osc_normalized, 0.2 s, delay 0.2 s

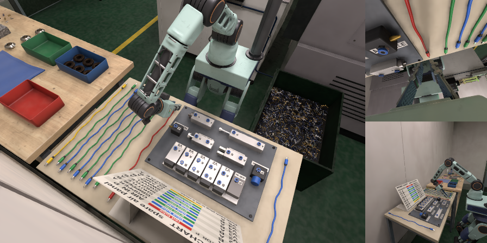R 342 -76 924, -71 4 -70, -6 -100 0, 22. Base. Camera 860 223 1651, -51 -25 -82, -49 87 4

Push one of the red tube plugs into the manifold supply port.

[-0.044, -0.029, -0.111, 0.006, -0.018, 0.040, 0.68, 0.000, 0.000, 0.000]
